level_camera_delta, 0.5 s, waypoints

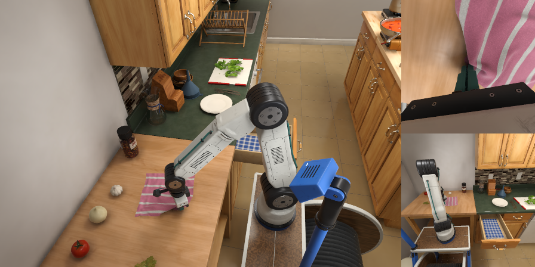R -166 994 650, -3 100 5, -37 -6 93, 2. Camera 1924, -5 66 75, 100 8 0

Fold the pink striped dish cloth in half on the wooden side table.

R500496501499499499498
